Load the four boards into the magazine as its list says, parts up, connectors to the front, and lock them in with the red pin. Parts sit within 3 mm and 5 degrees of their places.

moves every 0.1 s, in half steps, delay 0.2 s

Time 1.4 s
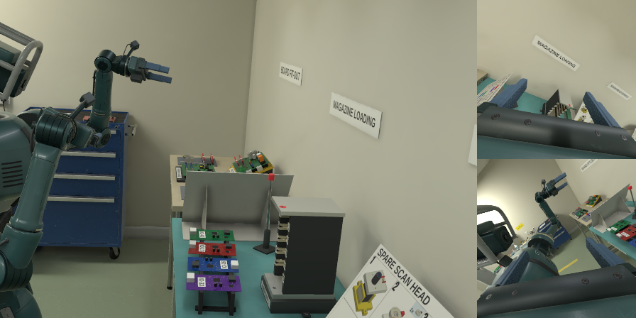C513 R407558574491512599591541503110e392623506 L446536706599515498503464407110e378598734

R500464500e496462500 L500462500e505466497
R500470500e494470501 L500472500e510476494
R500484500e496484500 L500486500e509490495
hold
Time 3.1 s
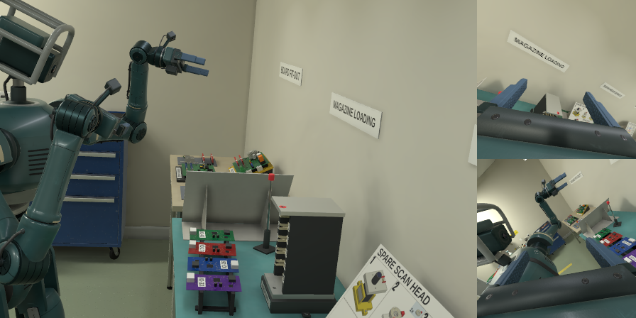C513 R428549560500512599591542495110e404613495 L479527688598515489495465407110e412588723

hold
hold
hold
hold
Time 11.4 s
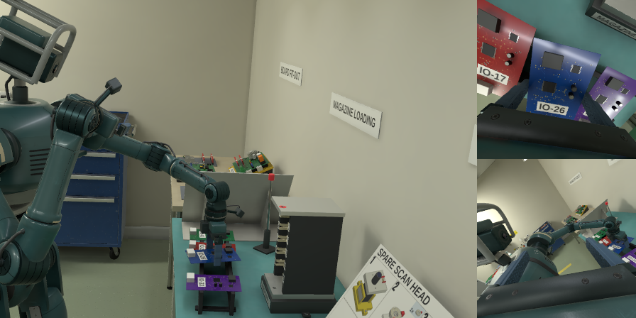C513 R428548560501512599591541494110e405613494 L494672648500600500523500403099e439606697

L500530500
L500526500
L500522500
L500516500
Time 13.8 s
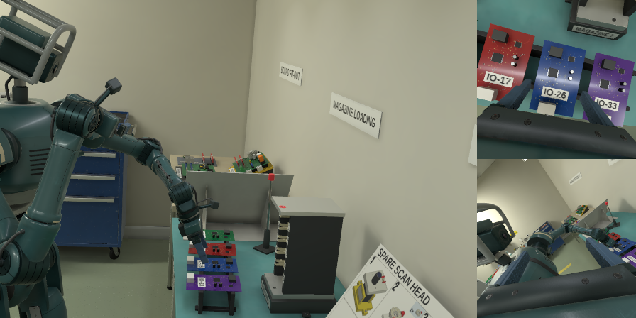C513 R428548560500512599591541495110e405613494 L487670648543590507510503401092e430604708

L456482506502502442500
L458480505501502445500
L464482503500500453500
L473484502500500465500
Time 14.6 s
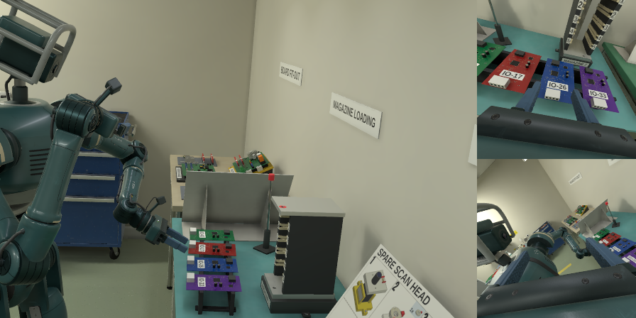C513 R427548560501512599591541494110e405613494 L473664649588547508509500400060e417609714

L513516502500500500490
L523532503
L527538502e512514485
L523536503500498500500e512512485
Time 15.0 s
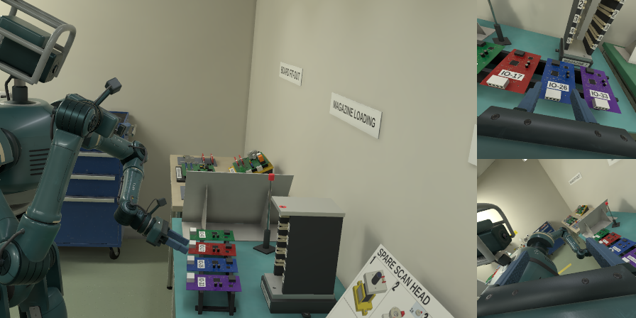C513 R427548560501512599591541494110e405613494 L475666649588547508509500400051e417610714

L517532501
L510526501
L506516501
hold
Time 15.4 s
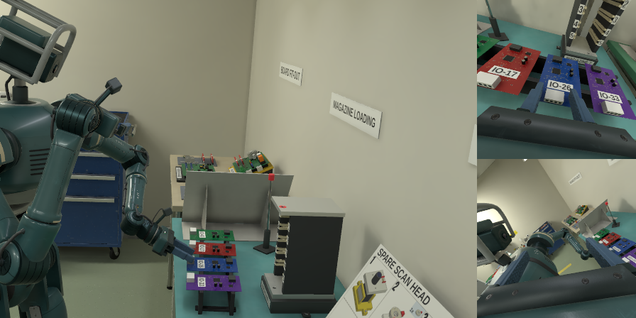C513 R428548560501512599591541494110e405613494 L479673650588547509510500400050e418613711

hold
L500498500500500500472
hold
hold
hold
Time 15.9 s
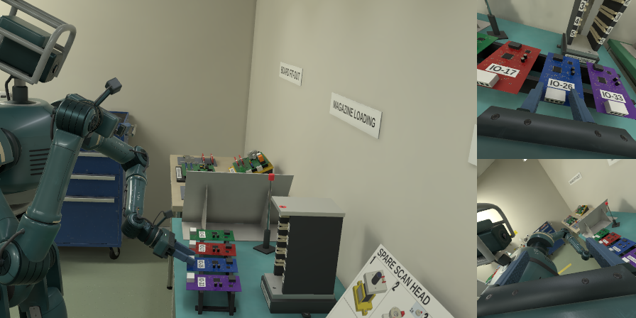C513 R428548560501512599591541494110e405613494 L480674650588547508510500400050e419614710

hold
hold
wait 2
L500480500
L502460496
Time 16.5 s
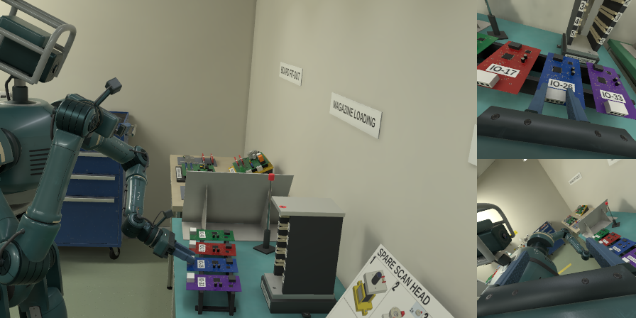C513 R428548560501512599591541494110e405613494 L480674650588547509510500400035e419613710

L517452473
L532460450502498499500
L548480429502496499500
L557498421499494498500
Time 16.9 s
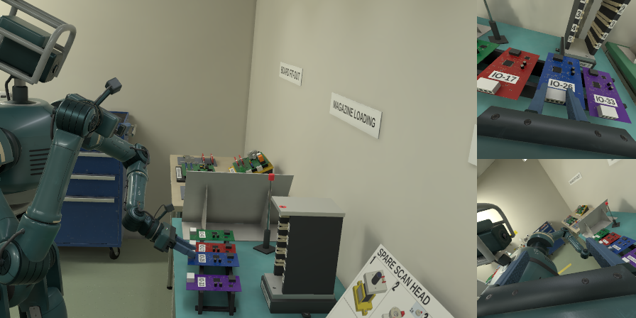C513 R427548560501512599591541494110e405613494 L481668648588547508510500400035e420612711

L567506426499496498500
L573508443500496500500
L566506469500498500500
L552504489
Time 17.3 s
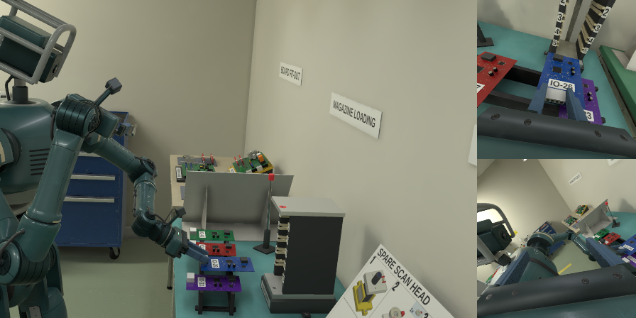C513 R428548560501512599591541494110e405613494 L493666633588547512514500401035e428621697

L528502499
hold
L500500500
hold
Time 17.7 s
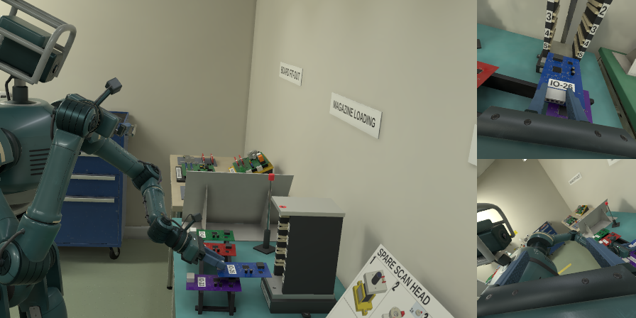C513 R428548560501512599591541494110e405613494 L504667629587547513515500401035e433622690

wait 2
L512498504
L526498508
L531496509
L529496506
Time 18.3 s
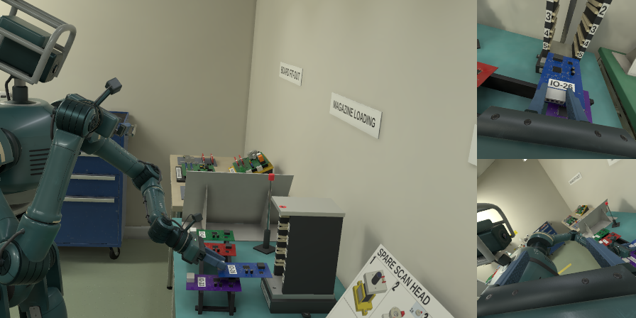C513 R427548560501512599591541494110e405613494 L505667629587547513514500401035e433622690

L525496503
L523500503
L523500503
L528500504
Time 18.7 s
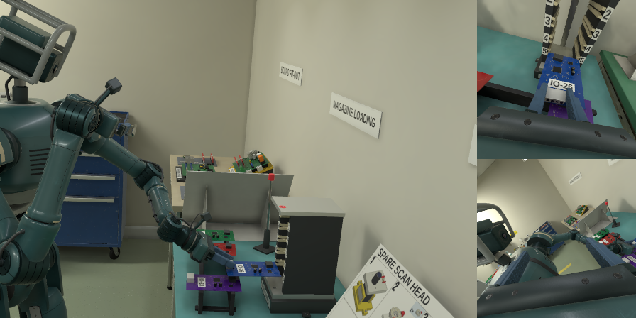C513 R428548560501512599591541494110e405613494 L511667630587547513514500401035e434621690

L542498507
L559498508
L570500511
L575498511
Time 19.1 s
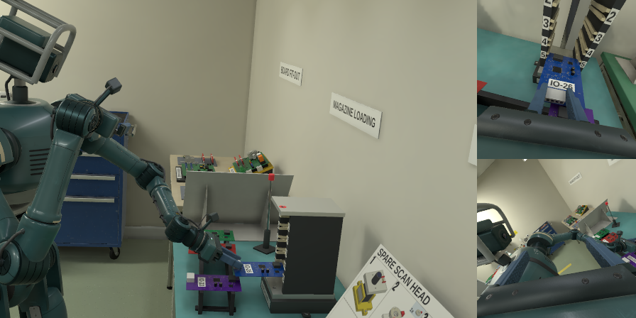C513 R427548560501512599591541494110e405613494 L517667631587547513515500401035e436620688

L573498512
L572498510
L570498511
L565498510
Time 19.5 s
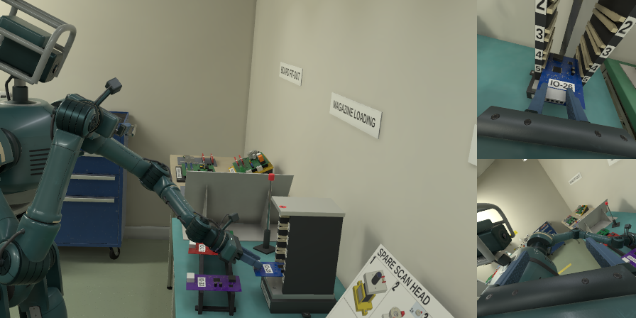C513 R428548560501512599591541494110e405613494 L533667634587547513515500401035e441619683

L547498508
L531498504
L521498504
L517498504
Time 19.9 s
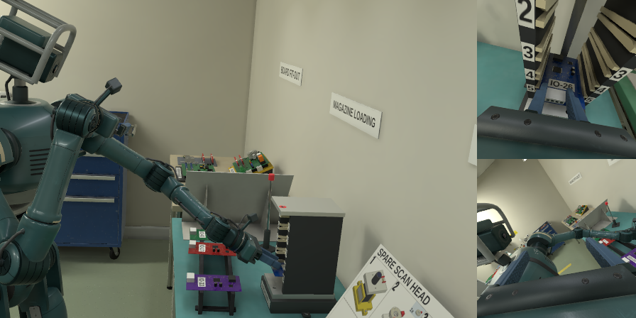C513 R428548560501512599591541494110e405613494 L545667635587548512514499401035e445617676

L511498503
hold
hold
hold
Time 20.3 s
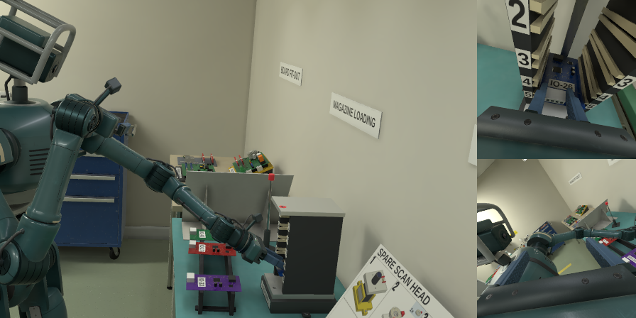C513 R427548560501512599591541494110e405613494 L548667636587548512514499401035e446617674

L507498503502500499510
L504498502502500499509
hold
L496502498
hold
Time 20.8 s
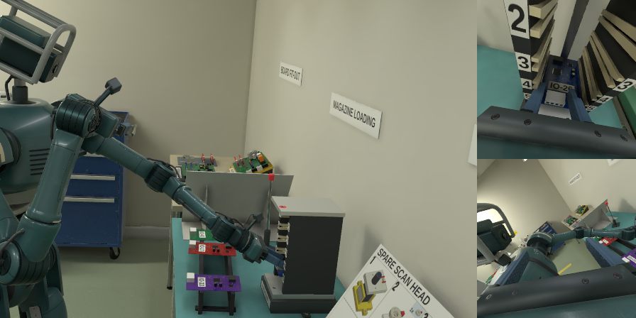C513 R428548560501512599591541494110e405613494 L549667636587547513515500401044e446617674

L493498500
L477494497
L456490497500500500516e490496534
L431486498
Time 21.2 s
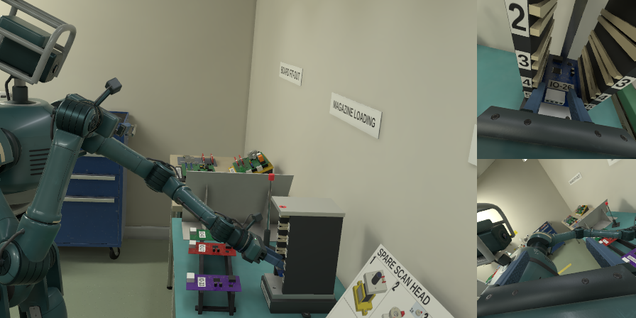C513 R428548560501512599591541494110e405613494 L548667636587547513514500401044e446617674

L416486509
L413492537
L420496565
L426500583498500501500
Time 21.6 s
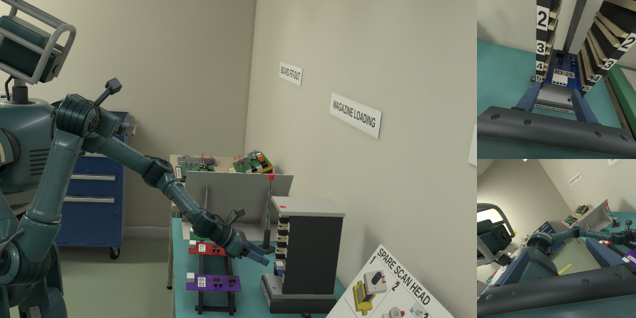C513 R428548560501512599591541495110e405613494 L533663637587547512514500401060e442616684

L429502586
L430504588500502500500
L430504588
L428502589
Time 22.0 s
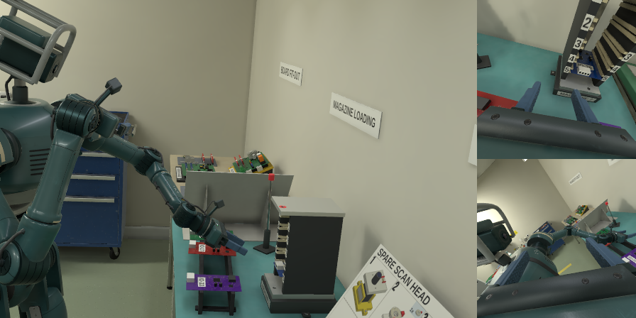C513 R428548560500512599591541495110e405613494 L517663653587547512514499401060e431611702

L429502586
L430502585501502502500
L430504588
L430504588
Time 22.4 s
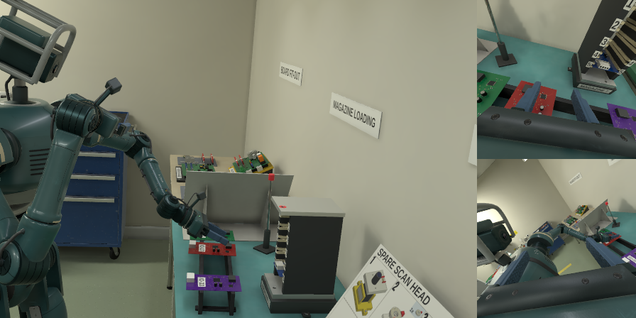C513 R427548560500512599591541495110e405613494 L502663672588547511513500401060e418601717

L429504586
L429502586
L430502585498502501500
L430502585
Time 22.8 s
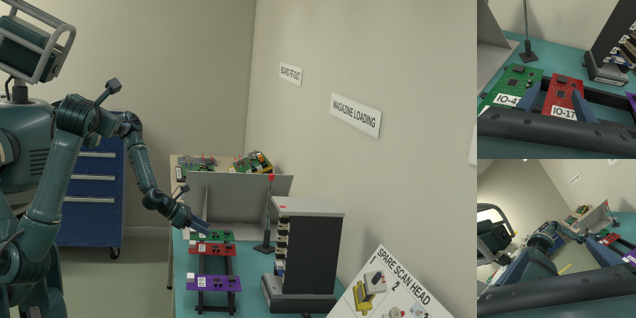C513 R428548560500512599591541495110e405613494 L487664690588547510512500401060e408586725

L435502582
L446502566
L463502546
L481500526
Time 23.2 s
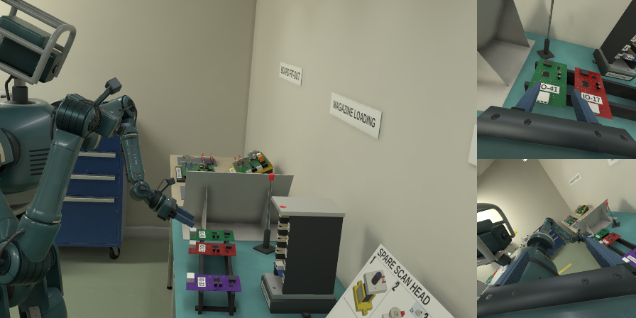C513 R427548560501512599591541494110e405613494 L473664707588547509510500401060e402572727

hold
hold
hold
L514514501500500500490
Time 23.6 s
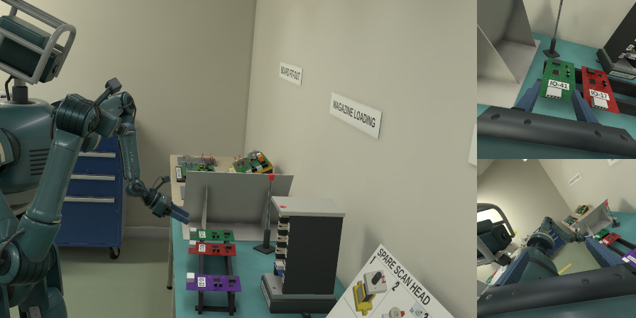C513 R428548560501512599591541494110e405613494 L469664711588547509510500401060e401568727

L526530500
L533536501
L531534500
L521528499
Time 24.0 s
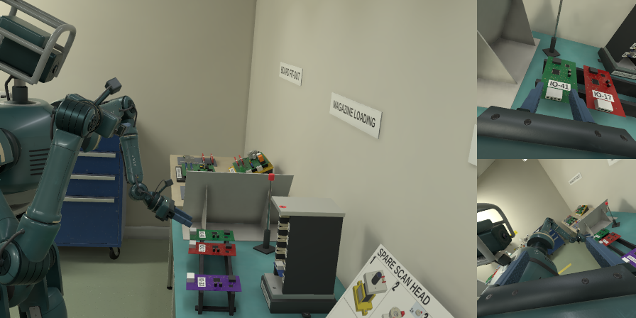C513 R428548560501512599591541494110e405613494 L473668712588547509510500401050e402572727

L512524500
L506514501
hold
hold
